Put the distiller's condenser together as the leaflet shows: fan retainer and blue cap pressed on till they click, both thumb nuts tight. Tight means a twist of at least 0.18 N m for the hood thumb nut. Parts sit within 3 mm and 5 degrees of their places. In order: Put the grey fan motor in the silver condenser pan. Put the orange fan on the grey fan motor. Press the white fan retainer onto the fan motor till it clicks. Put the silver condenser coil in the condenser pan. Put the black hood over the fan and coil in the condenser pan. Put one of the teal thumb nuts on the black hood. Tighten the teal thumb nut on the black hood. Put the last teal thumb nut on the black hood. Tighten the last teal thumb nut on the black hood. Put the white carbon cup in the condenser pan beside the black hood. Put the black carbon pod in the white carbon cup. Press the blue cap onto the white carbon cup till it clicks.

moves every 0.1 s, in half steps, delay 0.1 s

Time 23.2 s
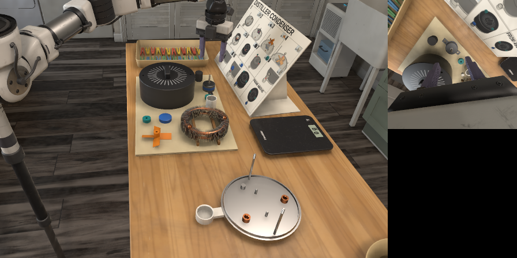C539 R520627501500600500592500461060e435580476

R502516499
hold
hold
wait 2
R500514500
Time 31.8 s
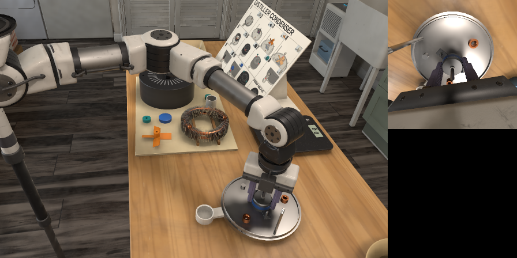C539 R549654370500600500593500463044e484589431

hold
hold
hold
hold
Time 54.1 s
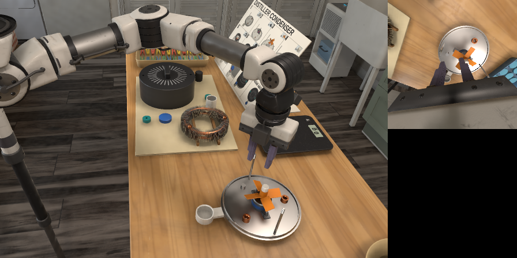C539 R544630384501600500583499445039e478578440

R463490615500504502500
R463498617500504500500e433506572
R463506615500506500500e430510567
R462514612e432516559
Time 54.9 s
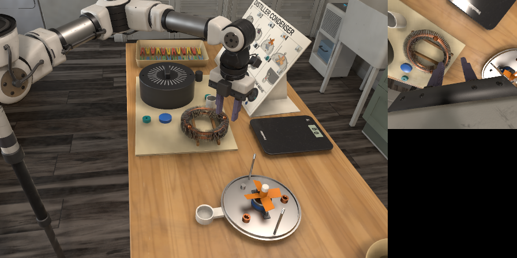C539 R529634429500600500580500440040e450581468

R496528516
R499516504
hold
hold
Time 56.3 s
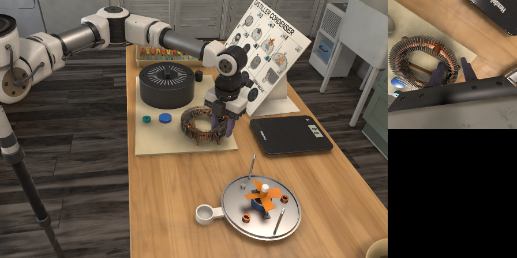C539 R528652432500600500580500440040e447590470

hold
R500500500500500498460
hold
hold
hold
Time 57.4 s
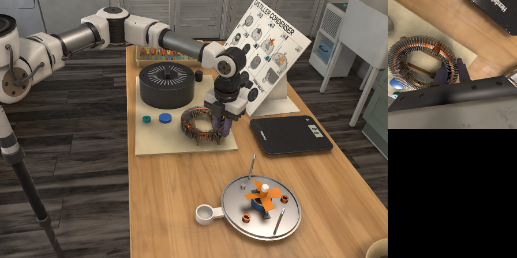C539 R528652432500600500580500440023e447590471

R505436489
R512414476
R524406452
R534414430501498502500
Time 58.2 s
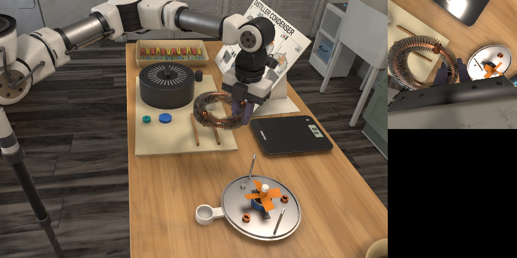C539 R538625411500600500582500442023e462576458

R553494385500496500500
R553498385502496500500
R555502386502496500500
R552504389500496500500
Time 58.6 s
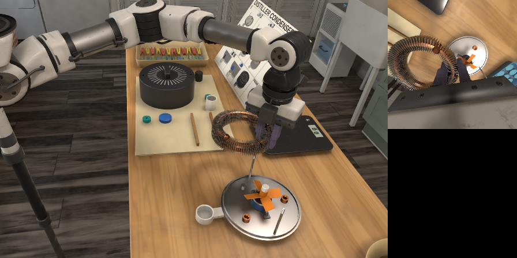C539 R550623386500600500584500445023e478574439

R544506404500496500500
R536508422
R525510449
R515510473
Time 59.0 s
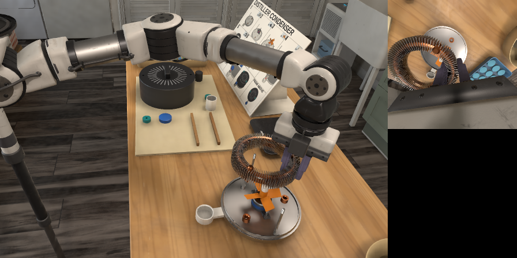C539 R560625365499600500585500447023e488575418

R506506491
hold
R500498500
hold
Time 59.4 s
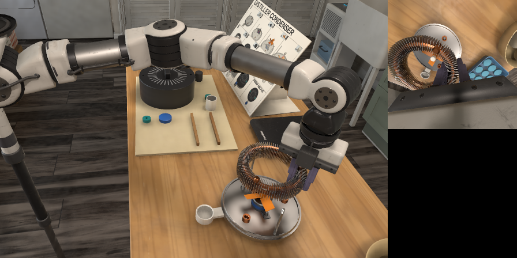C539 R562626361500600500585500447023e489576414

hold
R500498502502500500500
hold
hold
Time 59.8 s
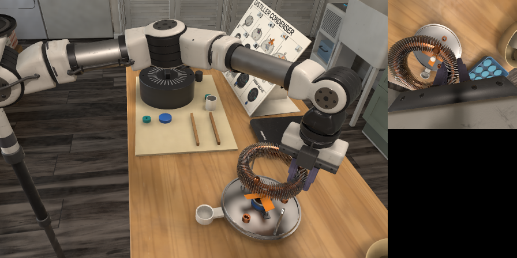C539 R562626361500600500585500447023e489576414

R498498500
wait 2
R500508500
R500518498
R499530498
R498538500
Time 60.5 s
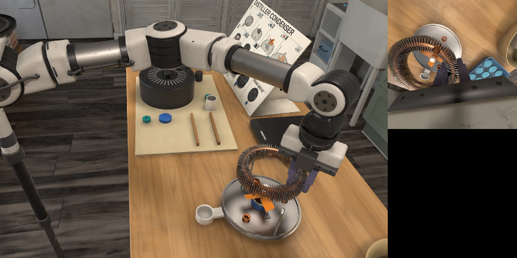C539 R562629361500600500585500447023e489577414

R498544501
R500544502
R498542500
R498540500
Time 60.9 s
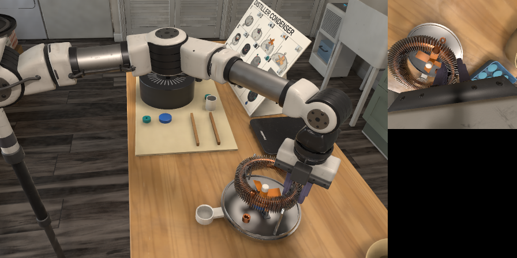C539 R562638361500600500585500447023e490582414

R498536500
R500528500
R500512500
R498502500
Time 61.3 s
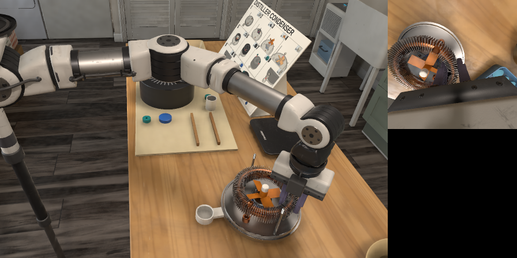C539 R562646361500600500585500447023e490586414

hold
hold
hold
R500502500
R500506500
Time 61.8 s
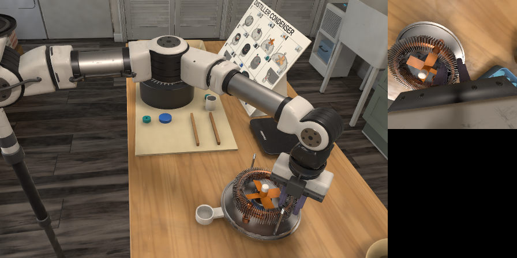C539 R562647361500600500585500447023e490586415

R500508500
R498508501
R498508501
R500508500
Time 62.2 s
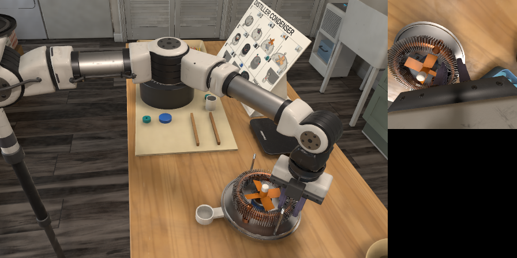C539 R562649361500600500585500447023e490587414

R500508498500500502500
R499506498
R498504500
hold
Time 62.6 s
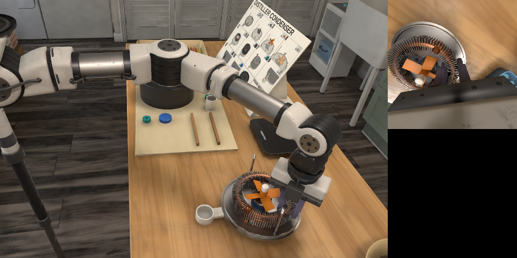C539 R562650361500600500585500447023e490588414

hold
R500498500
hold
R500498500500500500500
hold
R500500500500500500514
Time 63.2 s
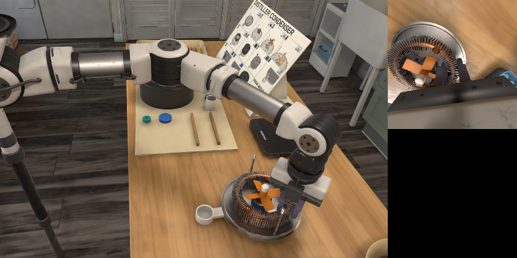C539 R562650361500600500585500447023e490588414

R500500500500500500512
hold
hold
hold
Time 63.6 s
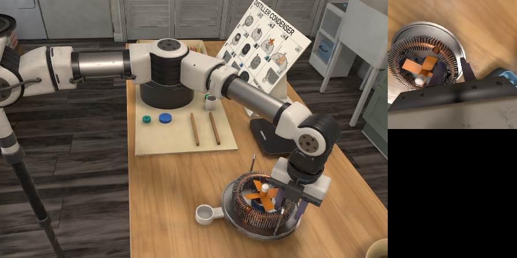C539 R562650361500600500585500447037e490588415

R500500500
hold
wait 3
R500486500
R498468500
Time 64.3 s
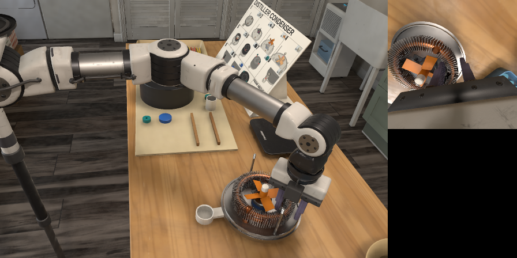C539 R562650361500600500585500447035e490588414

R498444501
R494426509
R482416533
R465420559500498502500
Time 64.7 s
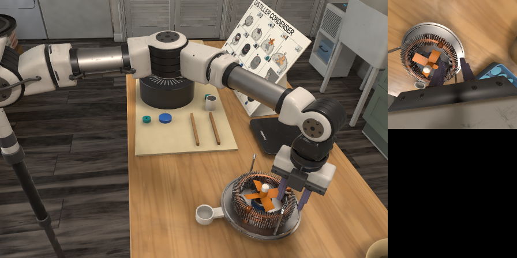C539 R562639362501600500585500447035e489582416

R451440583500494502500
R443464597500490500504
R439484604500484500500
R437496606500482502500
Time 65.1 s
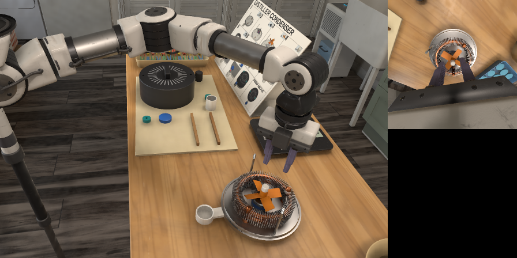C539 R552626378501600500587499450035e481575434

R435500605500480502500
R435500605500480502500
R437502606500480502500
R437502606500480502500
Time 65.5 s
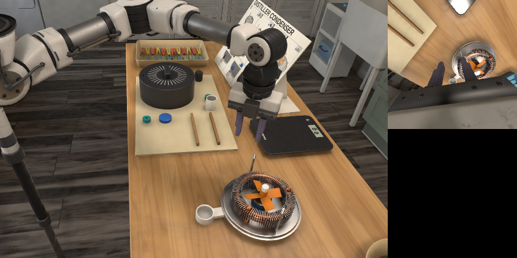C539 R538626400501600500593499463039e466573454

R437502606500480502500
R437500606500480500500
R437500606500480500500
R437500606500480502500
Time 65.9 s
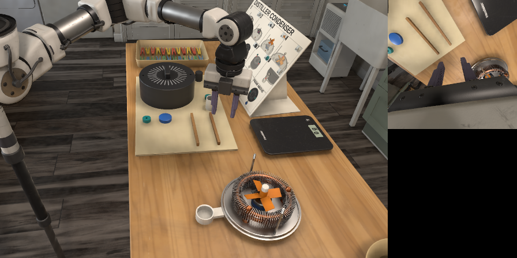C539 R524626423501600500597499477039e447573469

R437500604500480502500e408510539
R437500604500480500500
R437500604500480500500
R437500604501480502500
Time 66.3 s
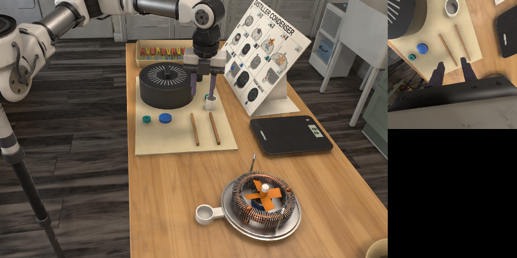C539 R510626446501600500600499492039e426575478

R437500604501480502500
R437500606500482500500
R437500604500484500500
R440500601500488500500
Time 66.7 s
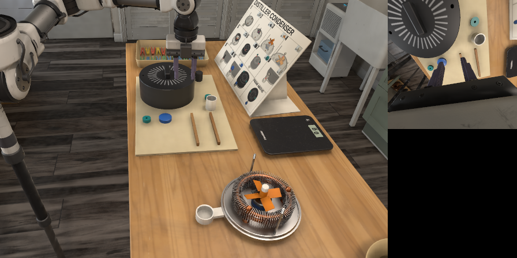C539 R496626468501600500600499507039e408576481

R450502587502492500500
R460502570
R472500547500498502500
R483500529
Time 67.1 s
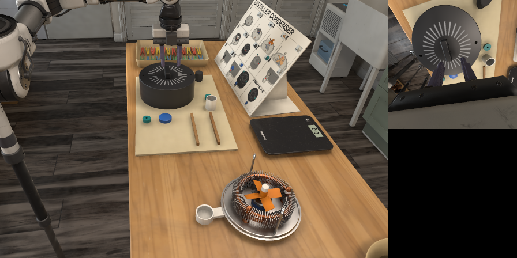C539 R485626487501600500599499513039e395576481

R490500514
hold
hold
hold
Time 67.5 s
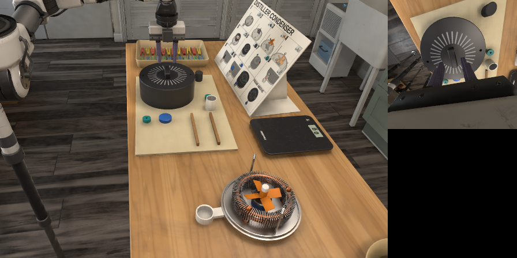C539 R482626491500600500599500513039e394577481

hold
R503510497
R501522496
R501534496
R501540496
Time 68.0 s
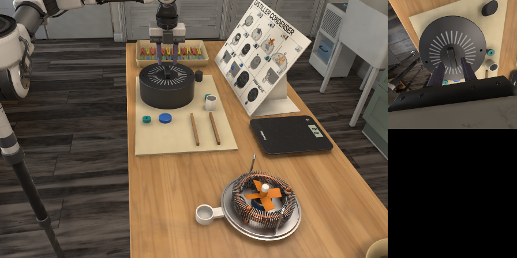C539 R483628490500600500599500513039e394578481

R501538496
R500530498
R500518500
hold
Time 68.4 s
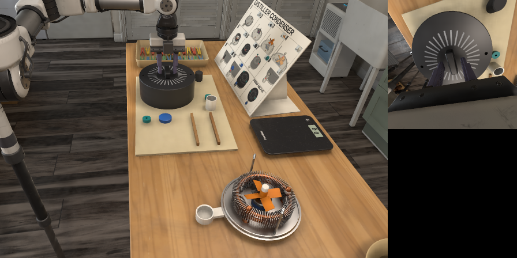C539 R483636490500600500599500513039e394581482

hold
R500498500500500500460
hold
hold
hold
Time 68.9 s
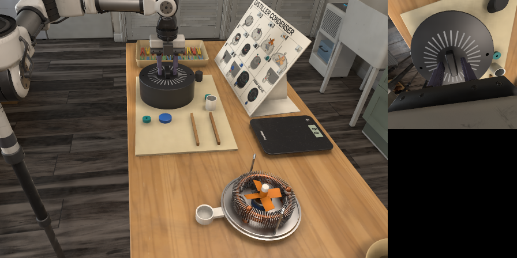C539 R483637490500600500599500514039e394582482

hold
hold
hold
hold
R500484498
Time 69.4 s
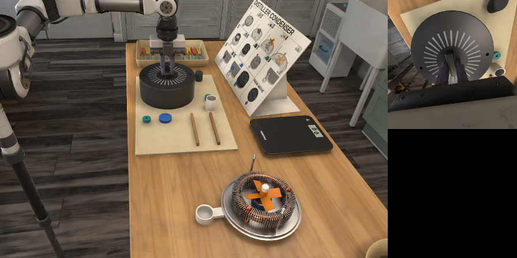C539 R483637490500600500599500514017e394582482

R501462496
R508436485
R517418471
R530414446502506500500
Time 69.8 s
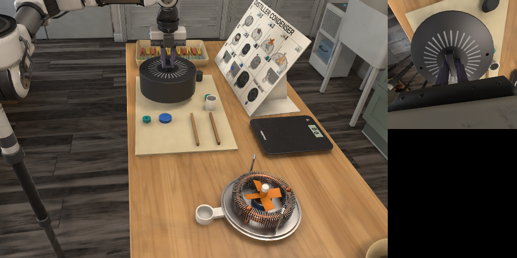C539 R484627488500600500599500514017e394578481

R542420422500512500500
R553436404500522500500
R556452397500532500500
R558466391500542500500
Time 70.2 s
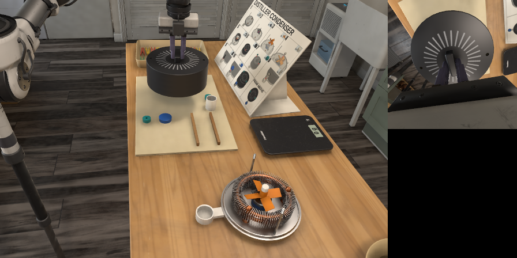C539 R494612470500600500600500501017e404569480

R558476389500548500500
R559484387500550500500
R561490387499550498500
R561494387499550498500
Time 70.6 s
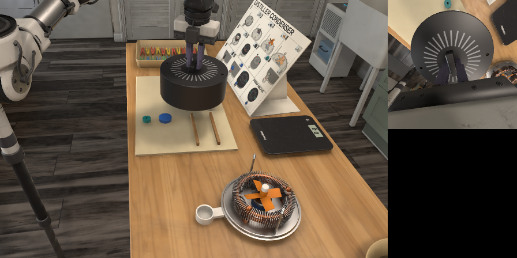C539 R507607446500600501594501466017e422565477

R561496387500550500500
R561498387500550500500
R561500387500548500500
R561500387500548500500
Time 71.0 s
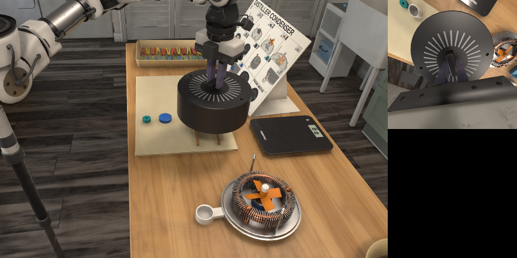C539 R520607422500600500575500434017e443565469

R561498387500550500500
R561500387499550498500
R561502387499548498500
R559502387500542500500
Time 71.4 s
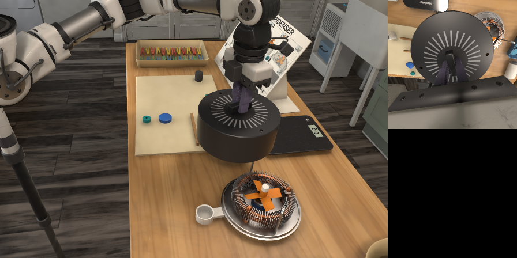C539 R534607397500600500545500411017e463566455

R558502391500534500500
R553504404500524498500
R541506424500514498500
R529506448
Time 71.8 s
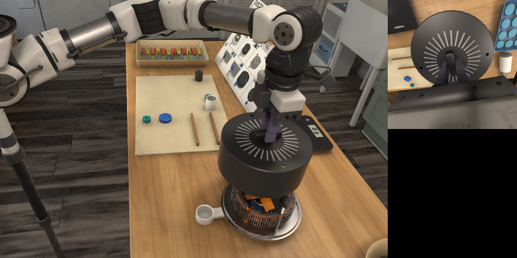C539 R545608375499600501524501403017e478567435

R518506469
R507502487498500500500
R502500499
hold
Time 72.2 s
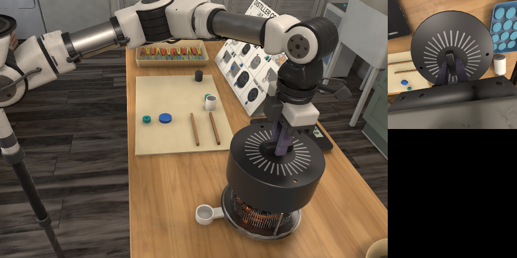C539 R549609369500600500522500403017e483568428

R500498500
hold
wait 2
R500512500
R498528500
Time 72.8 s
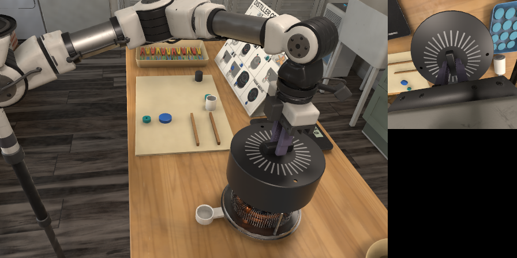C539 R549609369500600500522500403017e483568428

R498542501
R500548502
R500552500
R498554500
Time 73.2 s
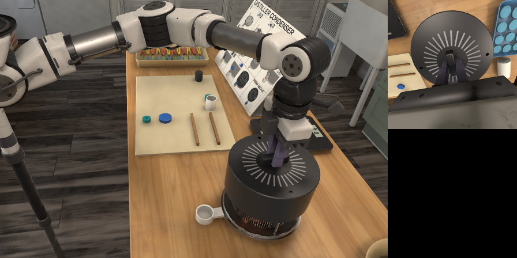C539 R549619369500600500522500403017e483572429

R500546500
R500536500
R500520500
hold
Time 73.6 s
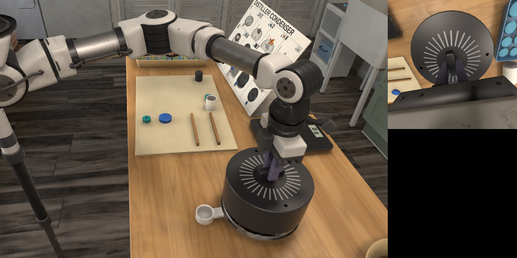C539 R549629369500600500523500403017e483577430

R498498500
hold
hold
R500502500
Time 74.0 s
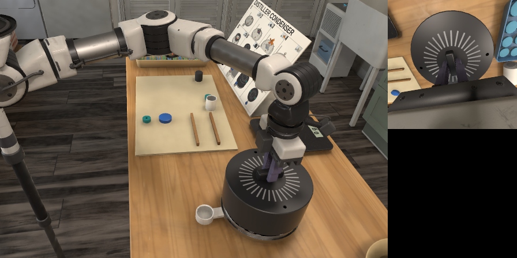C539 R549629369500600500523500403017e483577430

R500506500
R500510500
R500510500
R500510500
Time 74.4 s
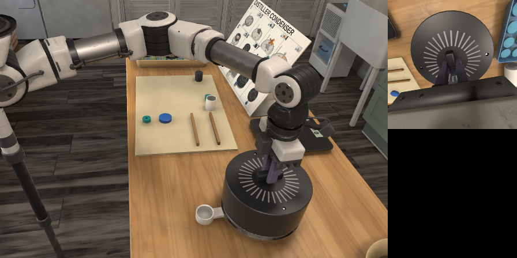C539 R549631369500600500523500403017e483578431

R500510500
R500508500
R500508500
R499508498
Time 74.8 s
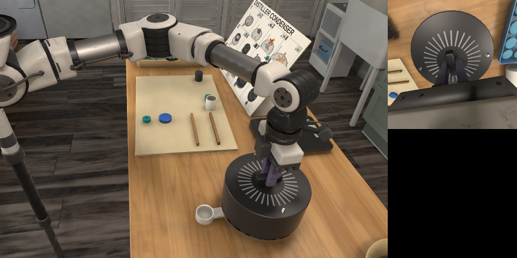C539 R549633369500600500523500403017e483579431

R499508498
R500506498
R500502500
hold
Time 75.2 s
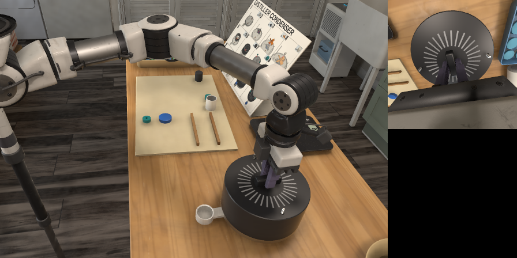C539 R549635369500600500523500403017e483580431

hold
R500498500
hold
hold
hold
R500500500500500500515
R500500500500500500513
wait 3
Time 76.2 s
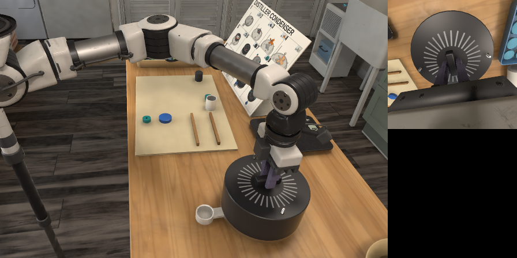C539 R549635369500600500523500403027e483580431

hold
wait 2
R500486498
R498468500
R489446510
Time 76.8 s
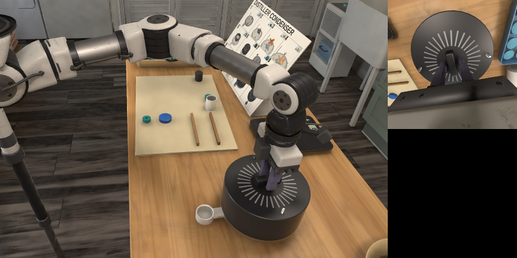C539 R549634369500600500523500403030e483579431

R478438523500496500512
R450456552500478500500
R426482574500458500500
R423496580500440500500
